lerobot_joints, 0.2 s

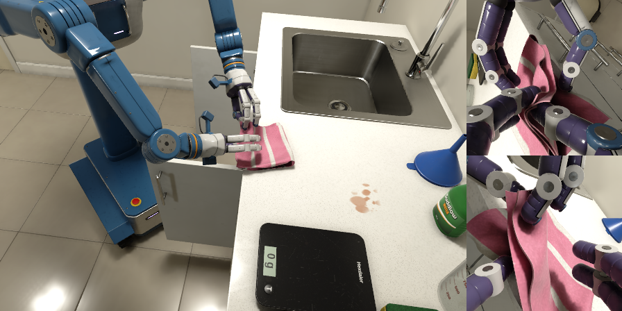R joints 109 -15 59 96 -58 -85, 705 123 934, 23 91 -34, 71 8 70, 51, tips 0 -35 145, 12 33 146, -12 33 147. L joints 141 2 116 144 -36 -149, 658 153 955, 77 -34 -54, -59 -4 -81, 0, tips 0 -3 142, 12 -10 148, -12 -29 147. Torso joints 671. Camera 1103 -272 1526, -50 43 -75, 62 78 4
{"right_j1.pos": 109.4, "right_j2.pos": -15.4, "right_j3.pos": 58.8, "right_j4.pos": 96.2, "right_j5.pos": -58.3, "right_j6.pos": -84.6, "right_grip.pos": 40, "right_thumb_x.pos": 0.0, "right_thumb_y.pos": -35.0, "right_thumb_z.pos": 145.3, "right_index_x.pos": 11.5, "right_index_y.pos": 33.2, "right_index_z.pos": 146.5, "right_middle_x.pos": -11.5, "right_middle_y.pos": 33.1, "right_middle_z.pos": 146.6, "left_j1.pos": 141.1, "left_j2.pos": 2.1, "left_j3.pos": 116.1, "left_j4.pos": 144.1, "left_j5.pos": -35.8, "left_j6.pos": -149.4, "left_grip.pos": 0, "left_thumb_x.pos": 0.0, "left_thumb_y.pos": -3.3, "left_thumb_z.pos": 141.5, "left_index_x.pos": 11.5, "left_index_y.pos": -10.1, "left_index_z.pos": 148.2, "left_middle_x.pos": -11.5, "left_middle_y.pos": -29.5, "left_middle_z.pos": 146.6, "t1.pos": 670.7}

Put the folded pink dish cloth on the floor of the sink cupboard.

{"right_j1.pos": 109.1, "right_j2.pos": -15.5, "right_j3.pos": 58.3, "right_j4.pos": 96.3, "right_j5.pos": -58.1, "right_j6.pos": -84.5, "right_grip.pos": 39, "right_thumb_x.pos": 0.0, "right_thumb_y.pos": -33.5, "right_thumb_z.pos": 144.8, "right_index_x.pos": 11.5, "right_index_y.pos": 33.3, "right_index_z.pos": 146.4, "right_middle_x.pos": -11.5, "right_middle_y.pos": 33.2, "right_middle_z.pos": 146.6, "left_j1.pos": 139.1, "left_j2.pos": 1.7, "left_j3.pos": 117.1, "left_j4.pos": 146.3, "left_j5.pos": -38.3, "left_j6.pos": -151.7, "left_grip.pos": 0, "left_thumb_x.pos": 0.0, "left_thumb_y.pos": -27.2, "left_thumb_z.pos": 122.6, "left_index_x.pos": 11.5, "left_index_y.pos": 21.0, "left_index_z.pos": 131.5, "left_middle_x.pos": -11.5, "left_middle_y.pos": -29.6, "left_middle_z.pos": 146.6, "t1.pos": 670.7}
